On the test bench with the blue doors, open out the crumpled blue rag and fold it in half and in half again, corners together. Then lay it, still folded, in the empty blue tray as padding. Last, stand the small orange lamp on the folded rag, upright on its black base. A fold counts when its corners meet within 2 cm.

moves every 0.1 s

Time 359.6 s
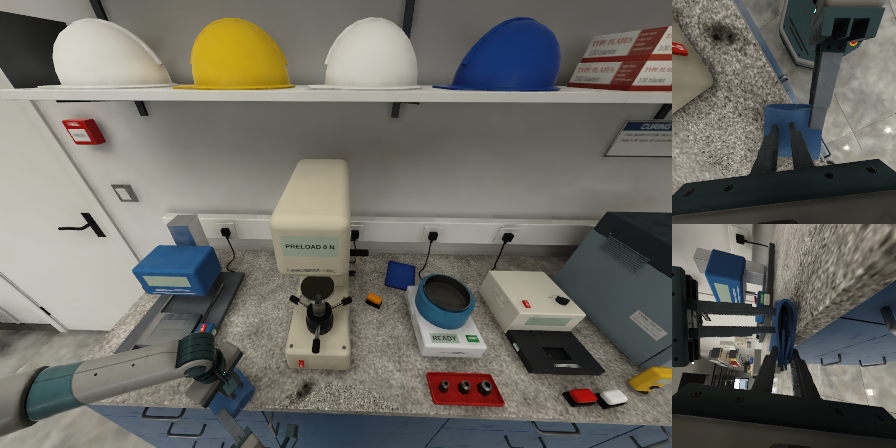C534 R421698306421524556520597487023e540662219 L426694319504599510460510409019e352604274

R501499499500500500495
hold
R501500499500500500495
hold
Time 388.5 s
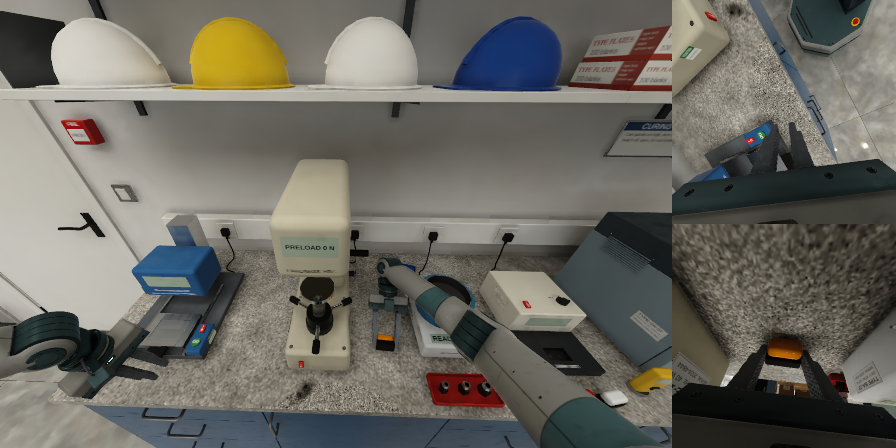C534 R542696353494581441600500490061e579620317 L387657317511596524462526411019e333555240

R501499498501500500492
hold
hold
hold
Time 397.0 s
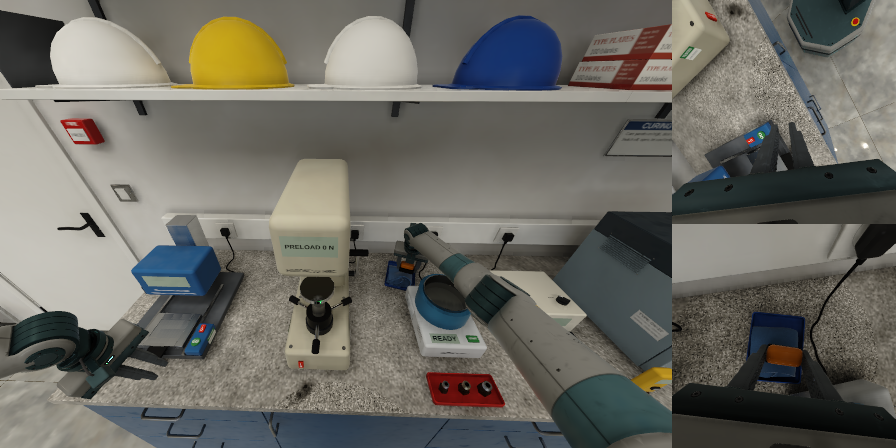C534 R578681430512594533594500466061e586602326 L387657317511596524462526411019e333554239

R497513496
R496513496500501500500
R495511496
R495511496
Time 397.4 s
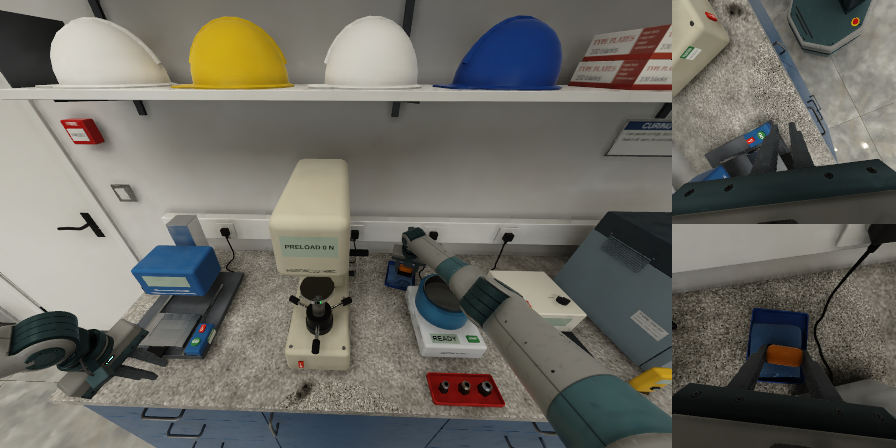C534 R576686430512594532594500465061e584603326 L387657317511596524462526411019e333554239

R495510495
R495509496
R497506496
hold
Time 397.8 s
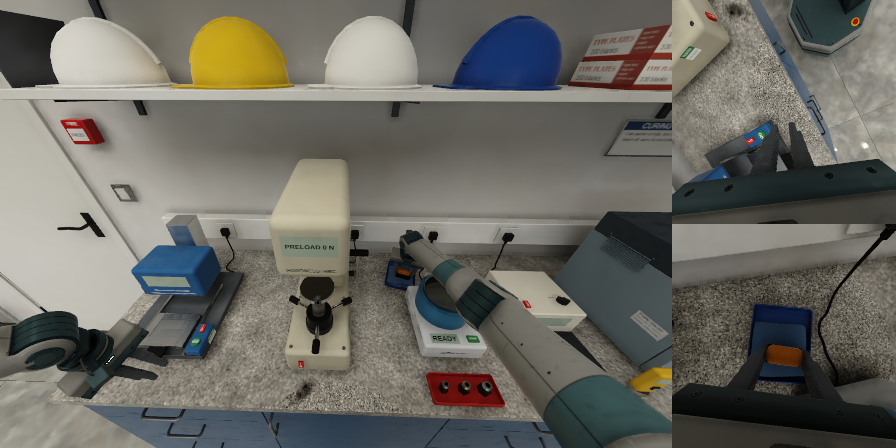C534 R575689429512594532594500465061e582604326 L387657317511596524462526411019e333554239

R500500498
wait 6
R500498498
hold
hold
hold
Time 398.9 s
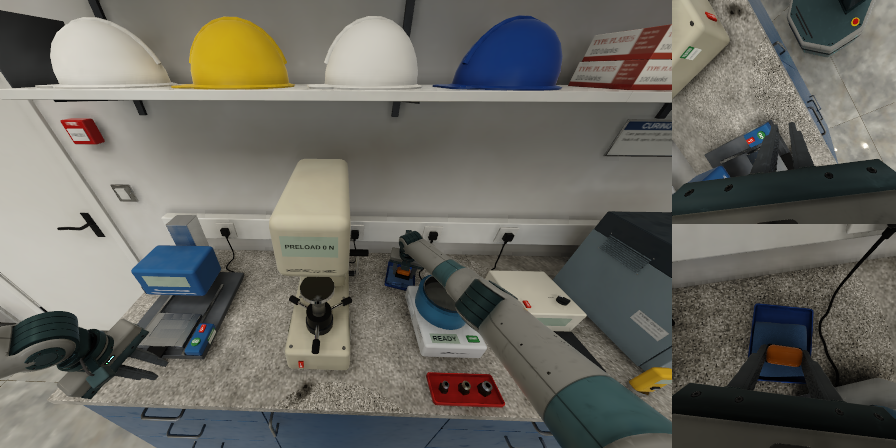C534 R574689429512594532594500465061e582605326 L387657317511596524462526411019e333554240

R501500498
R501501498
R501502498
R501502498
hold
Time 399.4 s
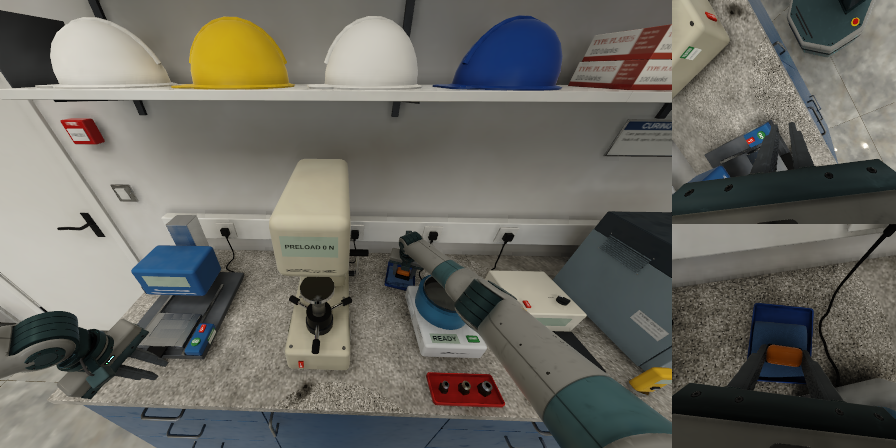C534 R574690429512594532594500465061e581605326 L387657317511596524462526411019e333554240

hold
hold
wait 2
R501499498500500501521
hold
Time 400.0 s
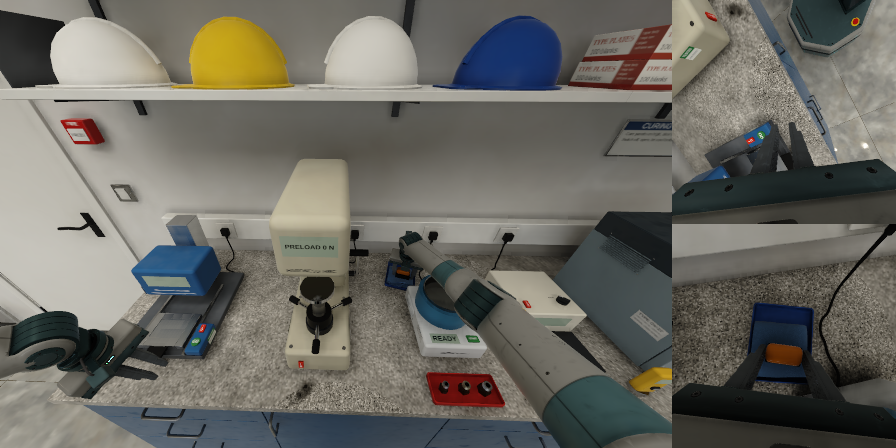C534 R574690429512594532594500465081e581605326 L387657317511596524462526411019e333554240

R501499498
R501499498500500500500
hold
hold
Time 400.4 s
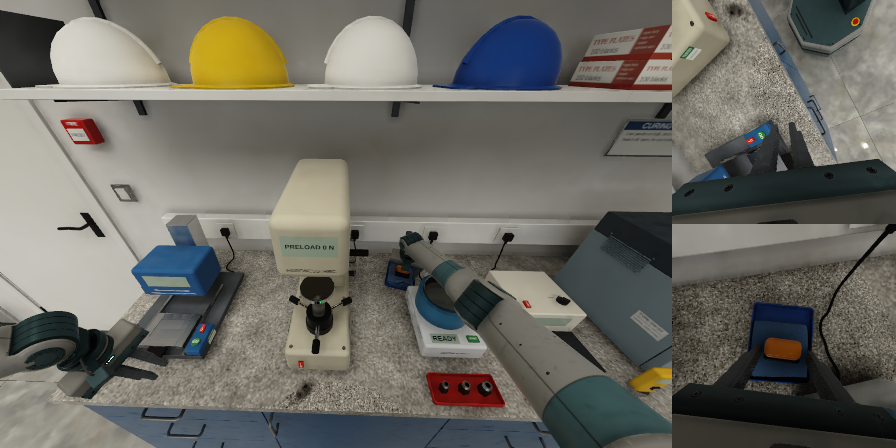C534 R574690429512594532594500465082e581605326 L387657317511596524462526411019e333554240

R500494497
R499486494
R499478491
R498473490
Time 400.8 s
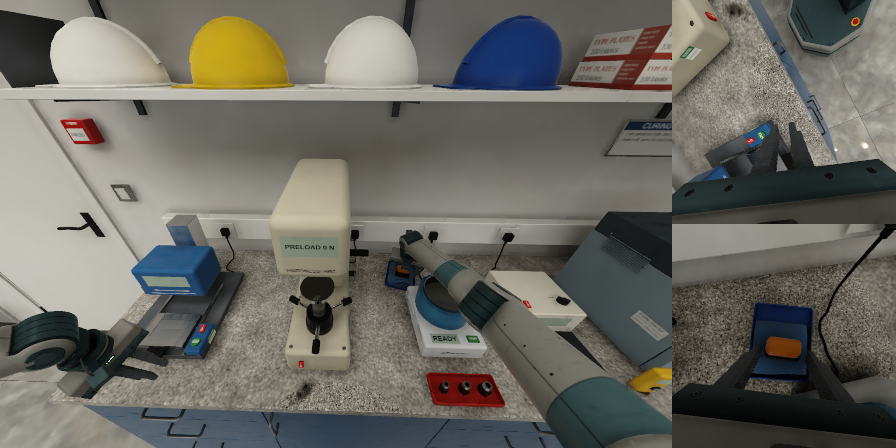C534 R574688428512594532594500465082e585605325 L387657317511596524462526411019e333554239

R498472490e521494497
R497472490e518492498
R498476491
hold
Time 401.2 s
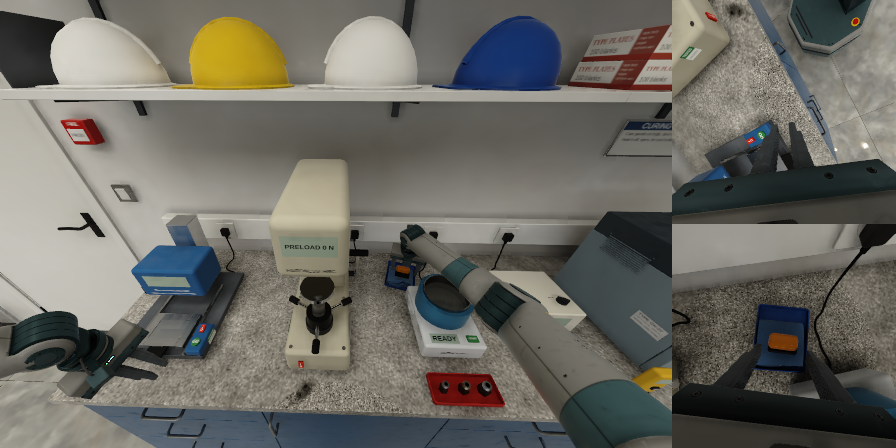C534 R573679425512594532594500465082e592604323 L387657317511596524462526411019e333555240

hold
hold
hold
hold
R502507504500499500500
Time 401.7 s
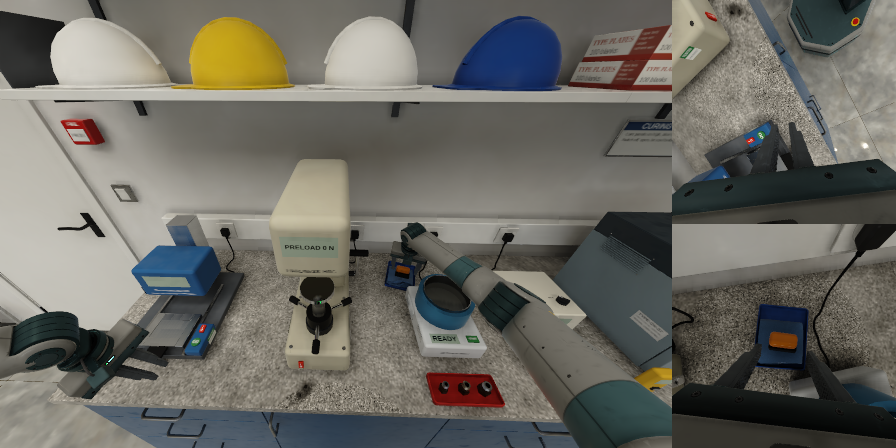C534 R573678425512594532594500465082e593604323 L387657317511596524462526411019e333555240

R503516509500498500500
R504523511
R503524510500498500500
R503523507
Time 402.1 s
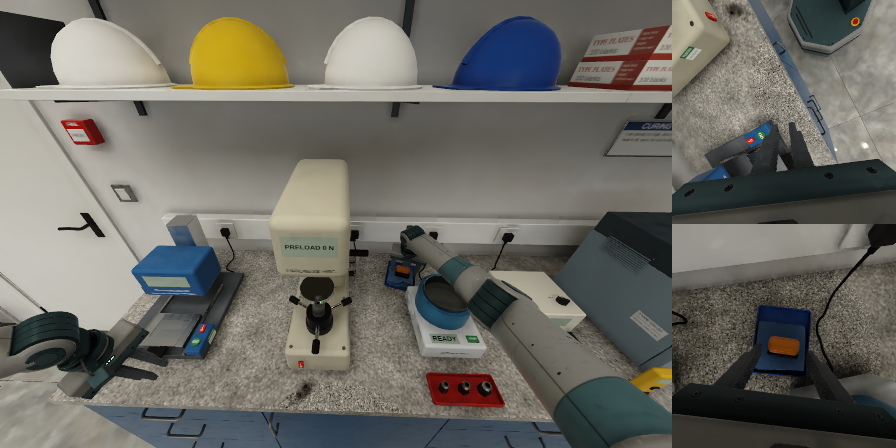C534 R574684428511594532594500467082e586604325 L387657317511596524462526411019e333555240

R503521504
R502515501
hold
R501502499
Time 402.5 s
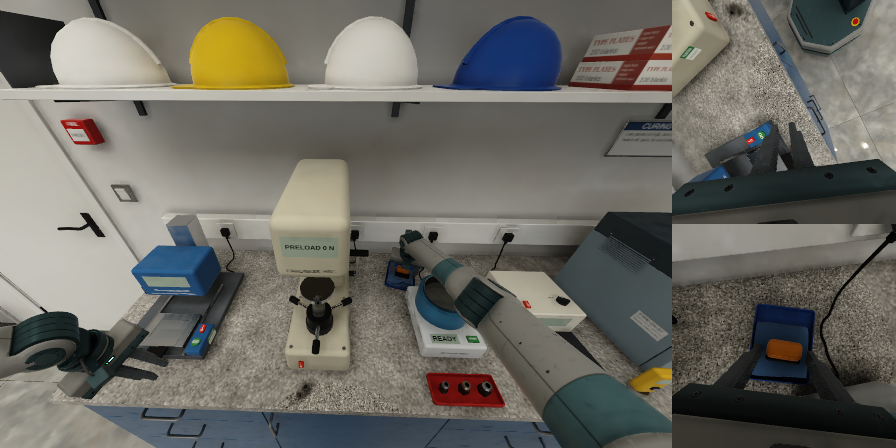C534 R574689430511594532595500467082e581604326 L387657317511596524462526411019e333555240

hold
hold
hold
R501499498500500500497
hold
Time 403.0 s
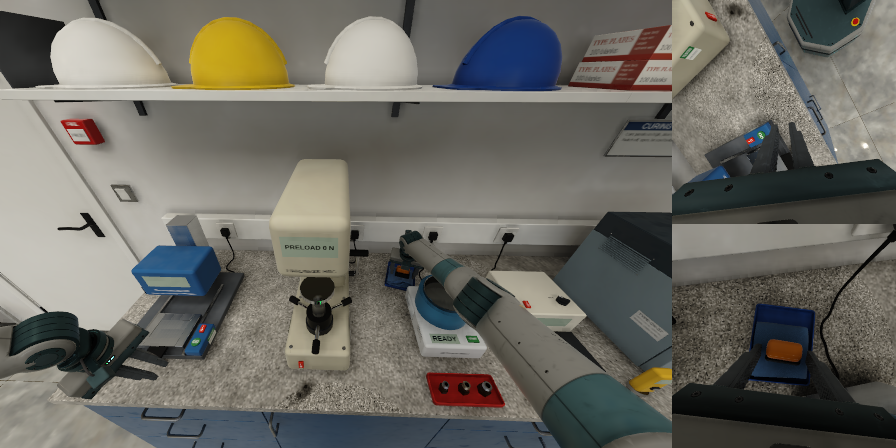C534 R574690430511594532594500467082e580604326 L387657317511596524462526411019e333555240

hold
R500498498500500500497
hold
R501498498500500500497
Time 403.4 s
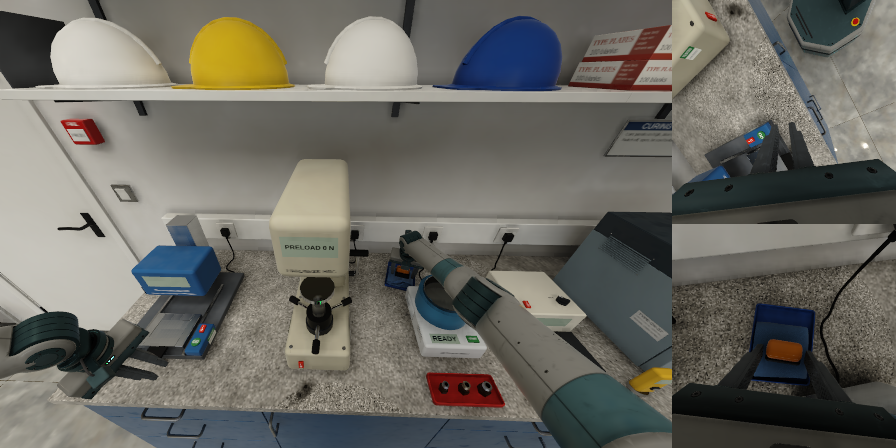C534 R574690430511594532594500467076e580604327 L387657317511596524462526411019e333555240

hold
R501499498500500500497
hold
R500499498501500500497
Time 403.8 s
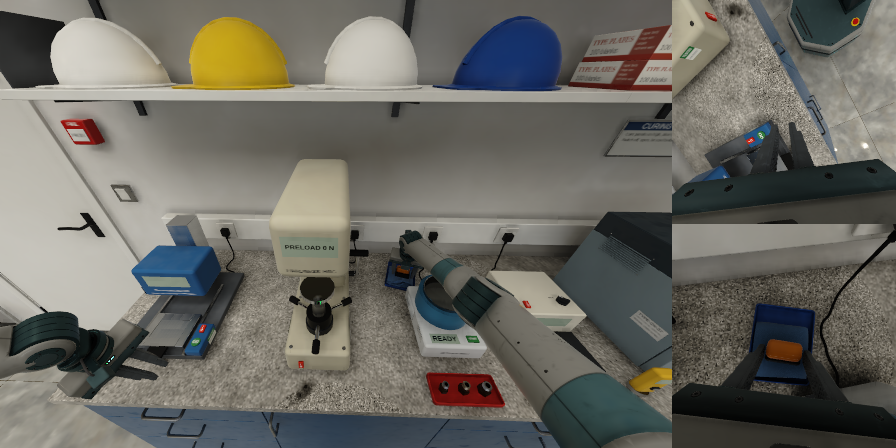C534 R574690430511594532595500467070e580604327 L387657317511596524462526411019e333555240

hold
R501499498500500500497
hold
R501498498500500501497
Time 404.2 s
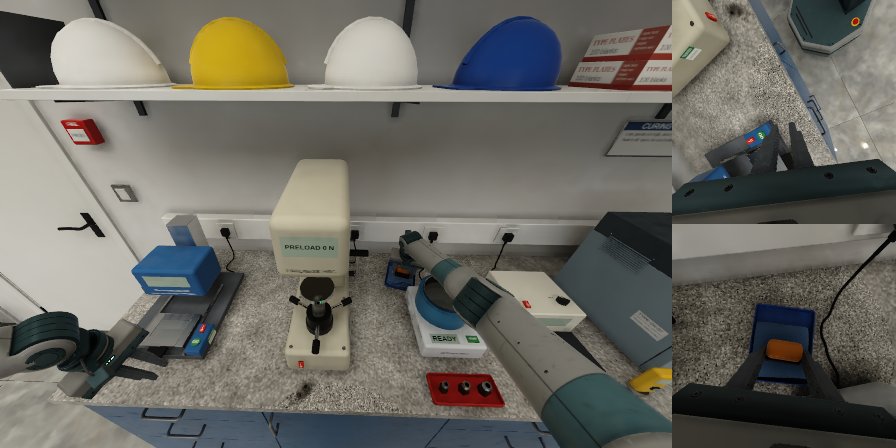C534 R574690430511594532595500467064e580604327 L387657317511596524462526411019e333555240

hold
hold
hold
hold
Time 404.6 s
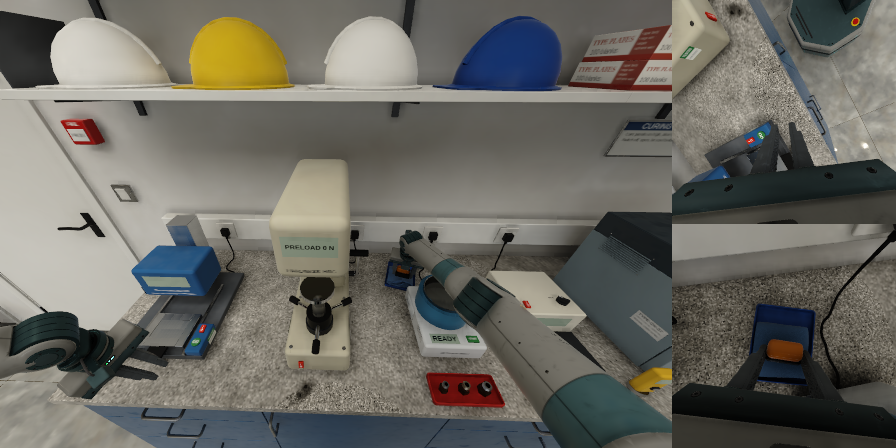C534 R574689430511594532594500467062e581604326 L387657317511596524462526411019e333555240

R501500498
R501501498
R501502498
R501503498
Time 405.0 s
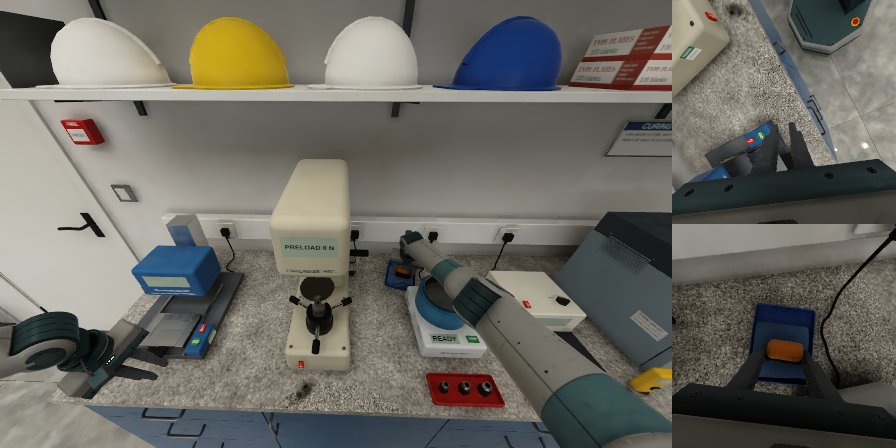C534 R574690430511594532594500467062e580604326 L387657317511596524462526411019e333555240

R501504498
R501504498
R500503498
R500502498
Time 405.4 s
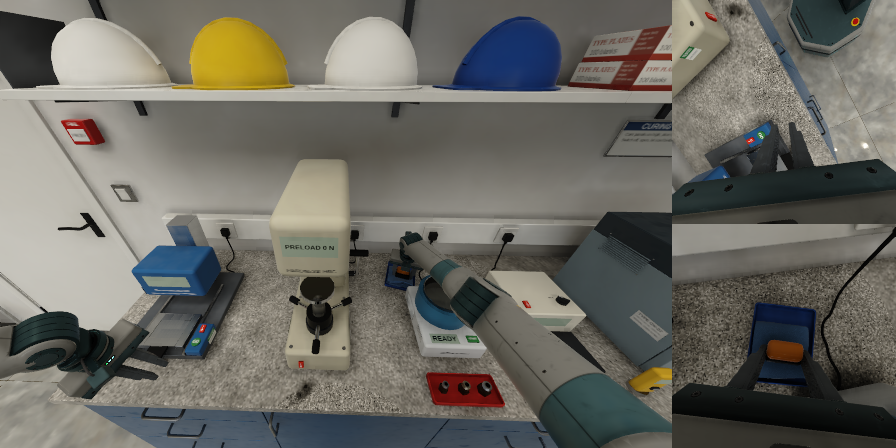C534 R574691430511594532594500467062e579604327 L387657317511596524462526411019e333555240

hold
hold
hold
R500499498500500500493
hold
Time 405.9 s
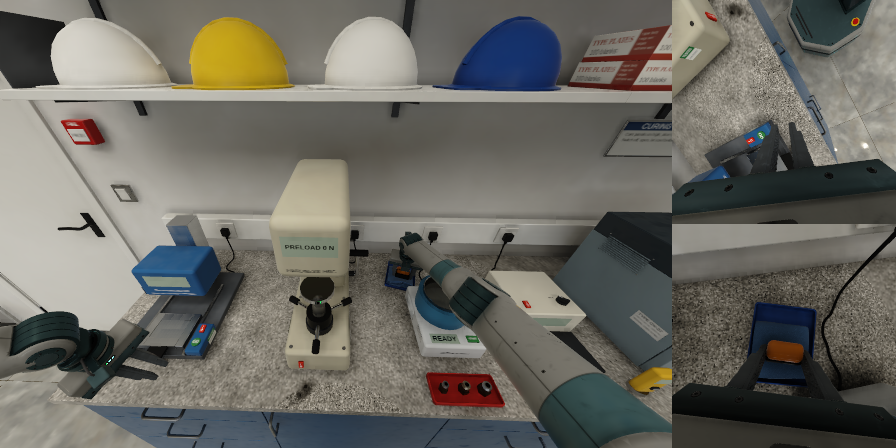C534 R574692430511594532594500467062e578604327 L387657317511596524462526411019e333555240

hold
hold
hold
R502492498502500500500
R502485500504500499500
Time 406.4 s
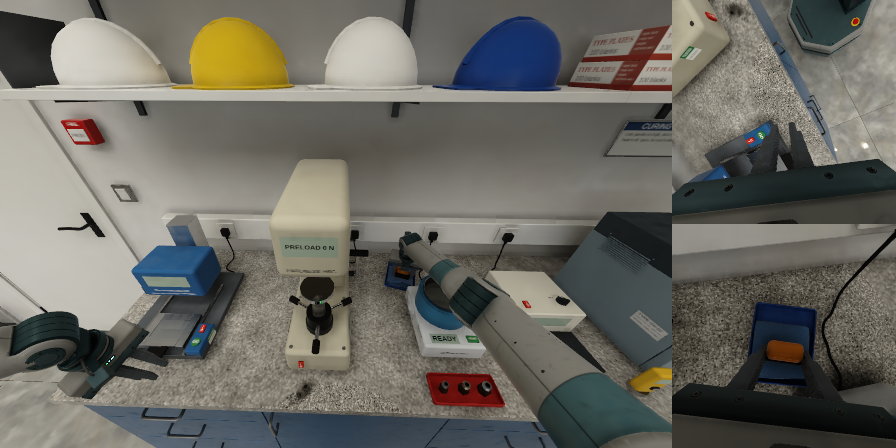C534 R574692430511594532594500467061e579604327 L387657317511596524462526411019e333555240

R502481504508500497500
R500480510511500496500
R496483518515500495500
R494487523518500494500
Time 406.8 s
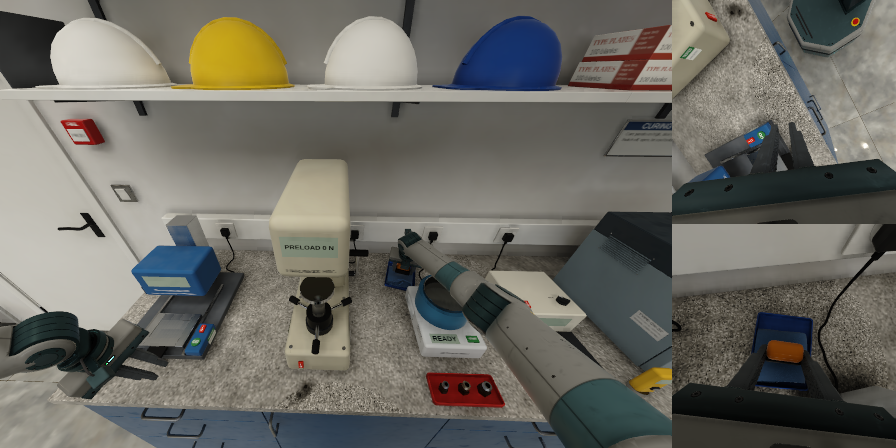C534 R574686433515590542594500467061e585606324 L387657317511596524462526411019e333555240

R493492519515500495500
hold
hold
hold
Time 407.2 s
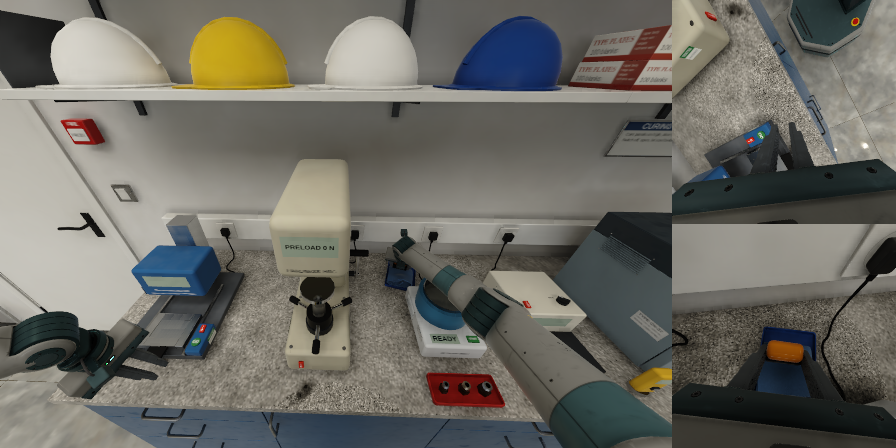C534 R572684438519583552594500467061e585608323 L387657317511596524462526411019e333555240

hold
hold
R500506499
R499512499
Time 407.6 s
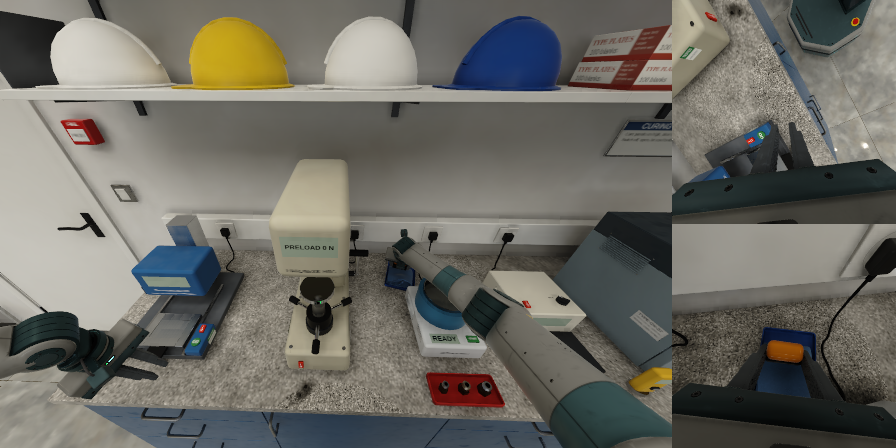C534 R572684438519583553594500467061e585608323 L387657317511596524462526411019e333555240

R498516499
R498515499
R499512498
R499510497
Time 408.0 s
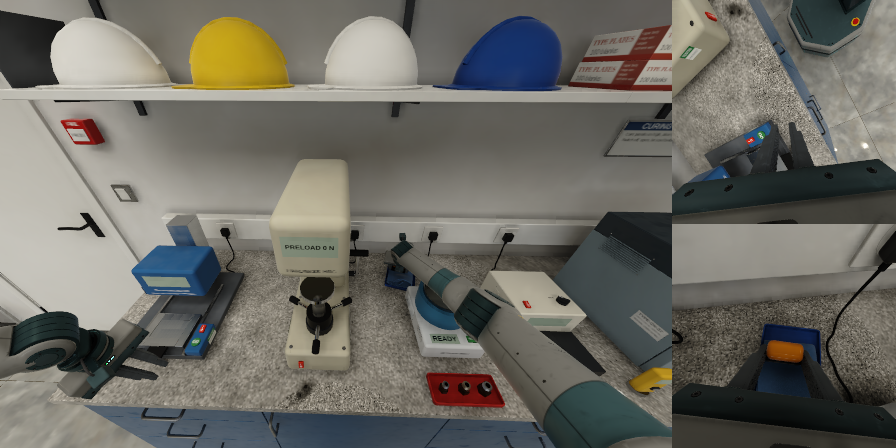C534 R571690438519583553594500467061e581610323 L387657317511596524462526411019e333555240

R500507497
hold
hold
hold
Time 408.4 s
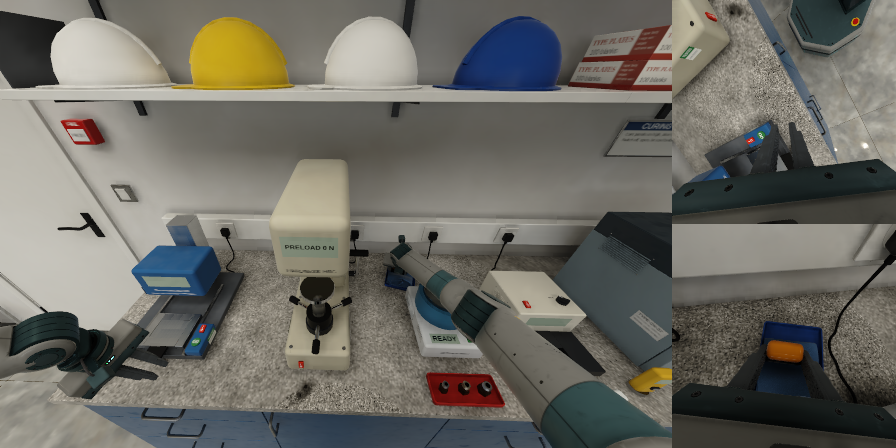C534 R571692438519583553594500467061e580610323 L387657317511596524462526411019e333555240

hold
hold
R500499499500500501519
hold
hold
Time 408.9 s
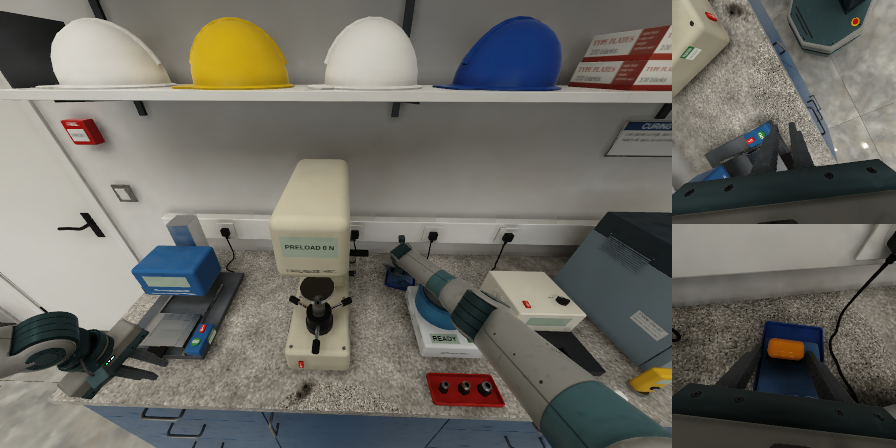C534 R571692438518583553594500467080e579610323 L387657317511596524462526411019e333555240

hold
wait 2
R501498498
R501494497
R501490497
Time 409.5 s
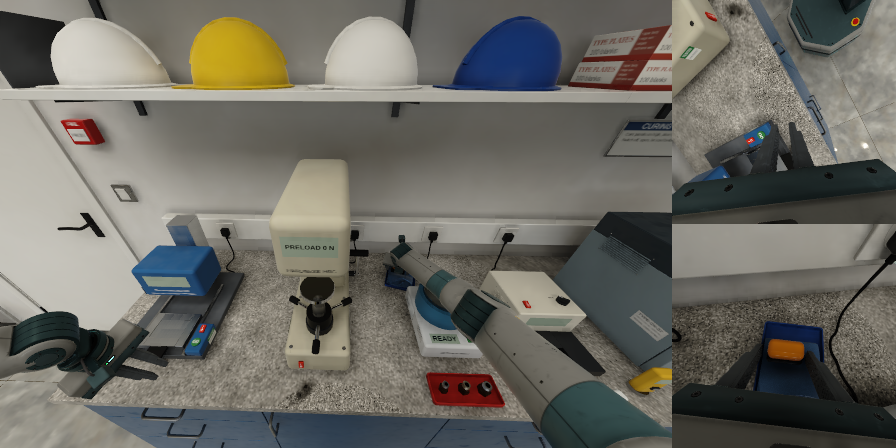C534 R571691438518583553594500467080e580610323 L387657317511596524462526411019e333555240

R501486496
R501483496
R499477494e515494501
R499471493e519491501
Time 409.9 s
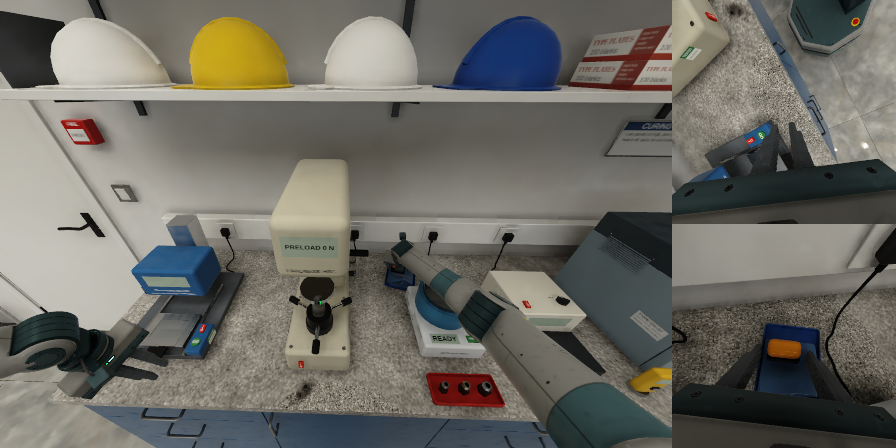C534 R571687437518583553594501467080e584610322 L387657317511596524462526411019e333555240

R499467492
R498467492
R499475494
hold
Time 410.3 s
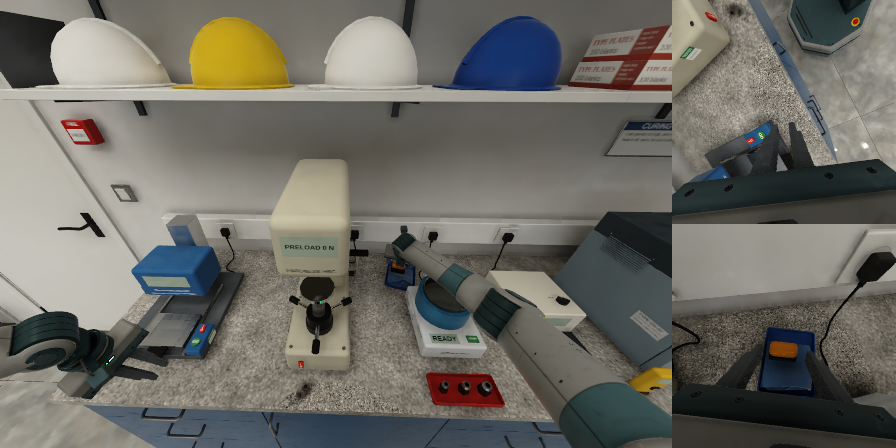C534 R570677435518583553594500467080e591607322 L387657317511596524462526411019e333555240

hold
hold
hold
R495483490500502500500
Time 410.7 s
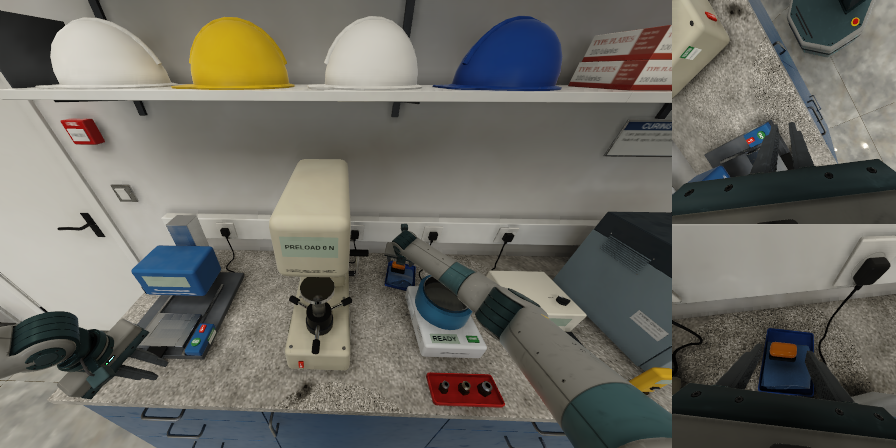C534 R570676435518583553594501467080e592607322 L387657317511596524462526411019e333555240

R489468481500503499500
R483457471500504499500
R480456463500505499500
R476461454500505500500
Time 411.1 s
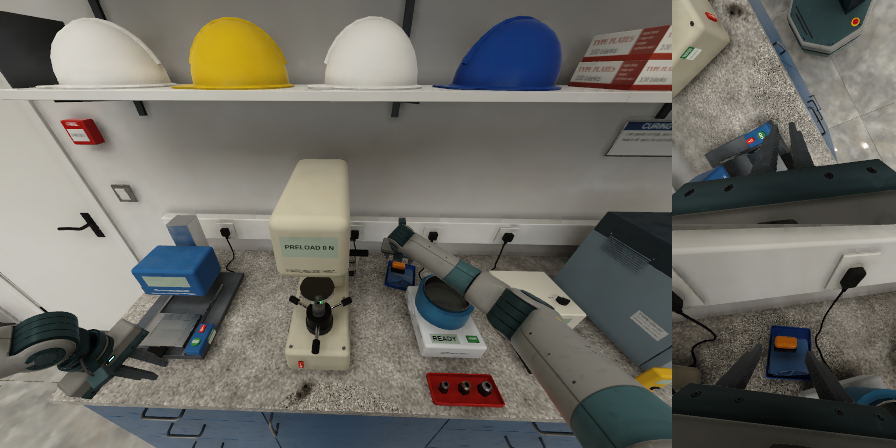C534 R564664426521583552593500463080e597606320 L387657317511596524462526411019e333555240

R473468446500506500500e515502492
R471475440499506500500
R470479436499506500500
R470482434499505500500
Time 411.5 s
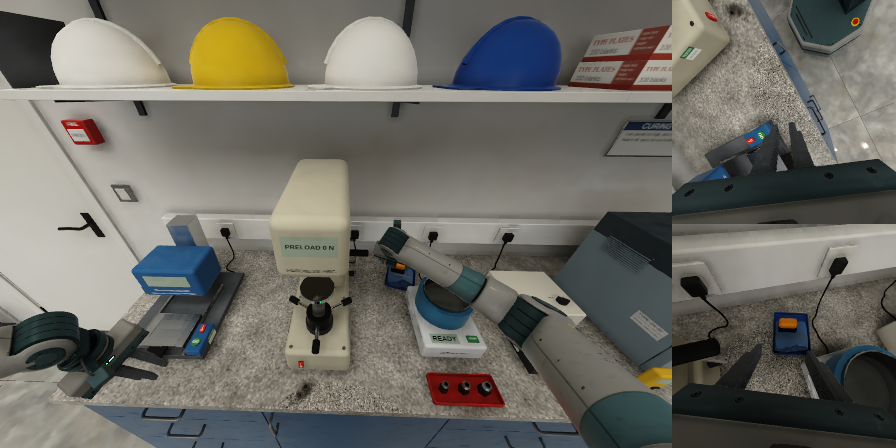C534 R555655408524583551591500458080e602607317 L387657317511596524462526411019e333555240

R471483437499505500500
R479487454
R489493473
R496497488
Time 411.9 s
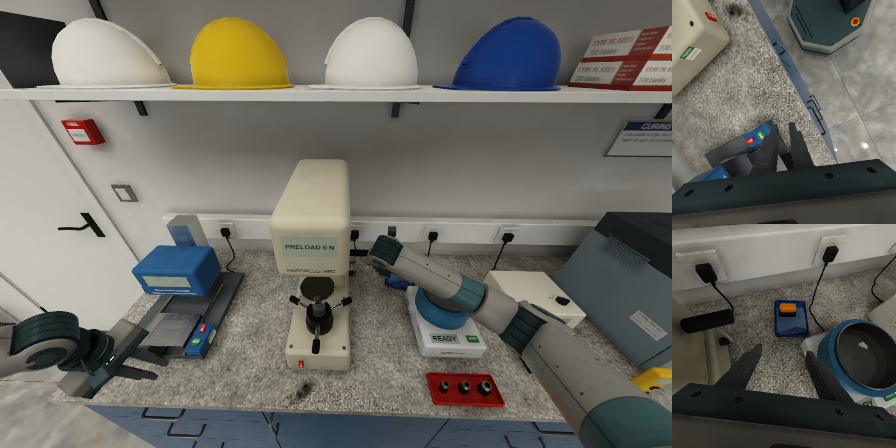C534 R549652395526583550589500454080e602611316 L387657317511596524462526411019e333555240

hold
hold
hold
hold
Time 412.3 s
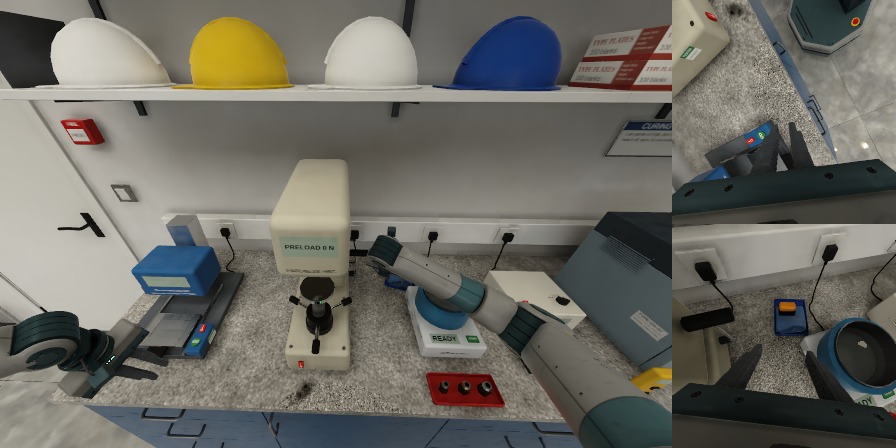C534 R548652394526583549589499454080e601611315 L387657317511596524462526411019e333555240

hold
hold
hold
hold
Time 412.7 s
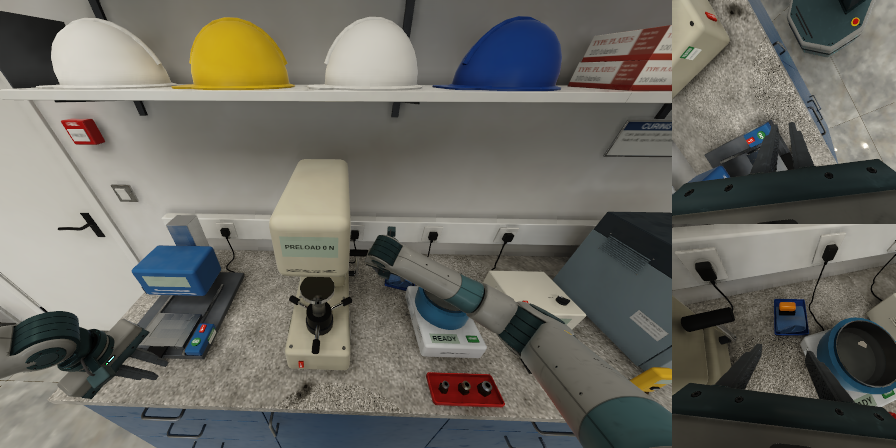C534 R548652394526583549589499454080e601611315 L387657317511596524462526411019e333555240

hold
hold
hold
hold
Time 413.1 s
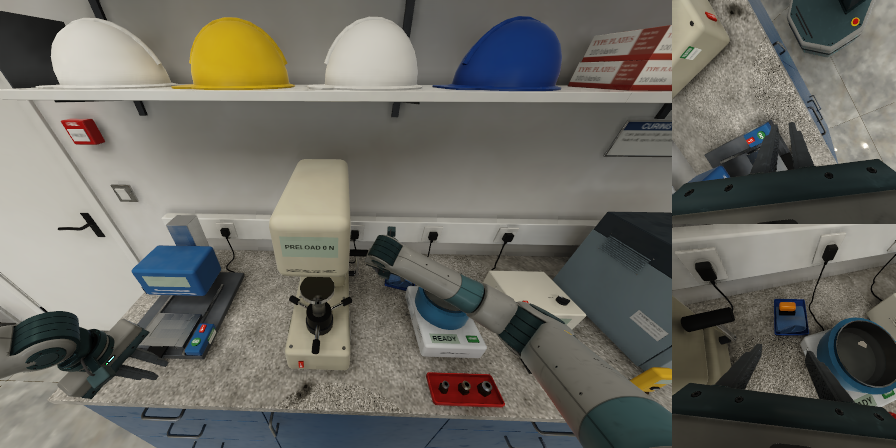C534 R548652394526583549589499454080e601611315 L387657317511596524462526411019e333555240

done
